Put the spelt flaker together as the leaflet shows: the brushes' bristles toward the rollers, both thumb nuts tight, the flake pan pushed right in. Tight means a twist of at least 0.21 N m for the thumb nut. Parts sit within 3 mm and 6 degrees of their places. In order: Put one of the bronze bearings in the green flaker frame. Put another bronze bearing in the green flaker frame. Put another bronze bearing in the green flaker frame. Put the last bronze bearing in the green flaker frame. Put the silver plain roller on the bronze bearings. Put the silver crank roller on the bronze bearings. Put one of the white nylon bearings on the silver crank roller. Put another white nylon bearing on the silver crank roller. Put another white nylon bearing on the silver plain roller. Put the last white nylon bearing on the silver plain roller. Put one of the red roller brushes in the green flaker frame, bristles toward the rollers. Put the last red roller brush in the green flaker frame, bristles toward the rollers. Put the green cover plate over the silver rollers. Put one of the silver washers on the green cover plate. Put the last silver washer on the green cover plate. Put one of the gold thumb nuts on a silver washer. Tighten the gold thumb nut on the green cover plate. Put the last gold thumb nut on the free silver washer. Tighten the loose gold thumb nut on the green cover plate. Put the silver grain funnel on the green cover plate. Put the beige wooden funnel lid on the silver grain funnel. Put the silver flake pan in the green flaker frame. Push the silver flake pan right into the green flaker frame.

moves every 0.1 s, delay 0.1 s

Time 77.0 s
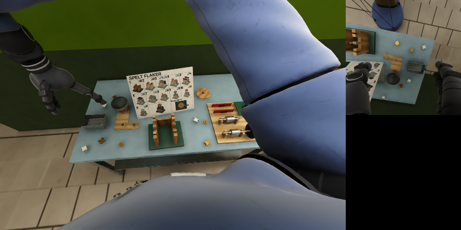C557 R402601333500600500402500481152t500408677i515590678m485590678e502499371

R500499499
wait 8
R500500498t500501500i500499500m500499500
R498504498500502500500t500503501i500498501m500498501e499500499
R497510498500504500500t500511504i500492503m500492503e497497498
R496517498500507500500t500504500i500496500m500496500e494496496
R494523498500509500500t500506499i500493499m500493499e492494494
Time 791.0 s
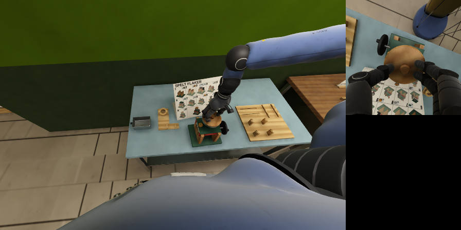C557 R559656353500600500407500463047t500467676i515536678m485536677e658535341

Rt500509498i500491499m500490499
R499498499t500512496i500488498m500487498
R499495499t500511497i500489498m500489498
R499492499t500506499m500494499
R499489498t500497502i500501501m500501501
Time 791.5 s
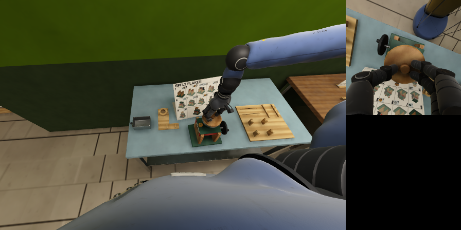C557 R559655353500600500407500463026t500478673i515526676m485526676e658535341

R499486498t500486503i500510502m500510502
R498483499t500482503i500513502m500513502
R498483500t500489502i500508501m500509501
R499485499t500491501i500508501m500508501
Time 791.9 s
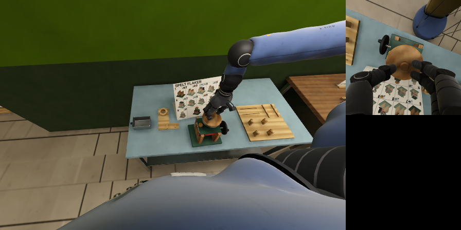C557 R559650353500600500407500463041t500468676i515532677m485531677e659533340

R499487499t500494500i500506500m500506500e504493494
R499490498i500505500e503490495
R499493498e502492496
Rm500501500
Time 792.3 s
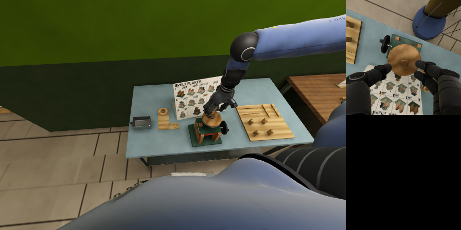C557 R559644353500600500407500463058t500459676i515539678m485539678e659529339

hold
hold
B498502500
B493507500
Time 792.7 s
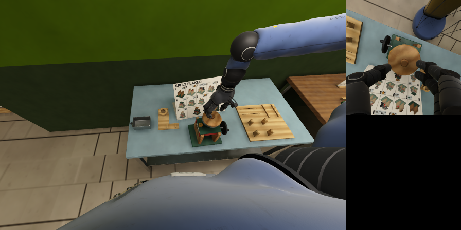C557 R559644353500600500407500463060t500458676i515540678m485540678e659528339

B485515500
B476523500
B468530500
B462536500
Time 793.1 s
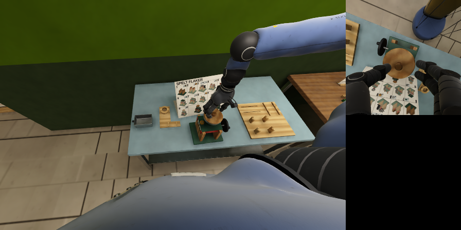C557 R558644351500600499407500463060t500458676i515540678m485540678e657527337

B457540500
B453544500
B452545500
B453545500
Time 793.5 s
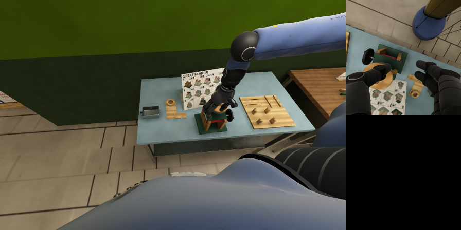C557 R558644352500600500407500463060t500458676i515540678m485540678e659527339

B455543500
B459539500
B464534500
B472527500
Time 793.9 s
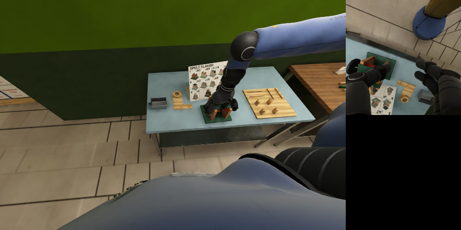C557 R559644353501600500407500463060t500458676i515540678m485540678e660528340

B480519500
B488511500
hold
hold
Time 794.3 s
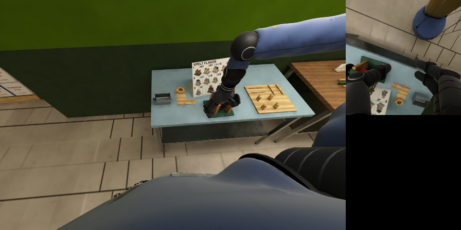C557 R560644354501600500407501463060t500458676i515540678m485540678e660528340

hold
hold
hold
hold
